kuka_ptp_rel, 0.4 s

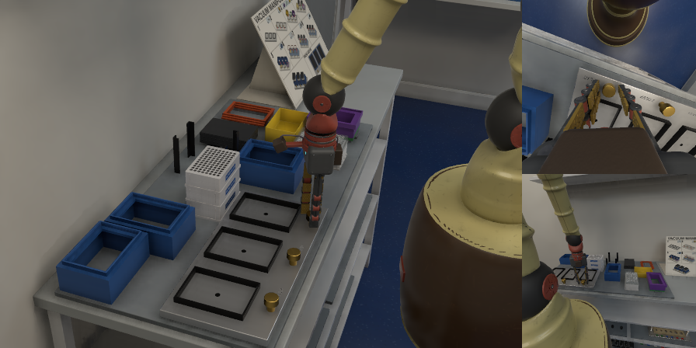R joints 5 -2 40 118 0 23 167, 405 -35 926, 1 0 -100, -14 99 0, 39. Torso joints 262. Base. Camera 443 1133 1752, 5 -84 -53, -100 -8 3

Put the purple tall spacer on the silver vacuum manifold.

PTP_REL {A1 0.35, A2 -1.48, A3 -1.03, A4 0.71, A5 0.00, A6 1.76, A7 -0.34}
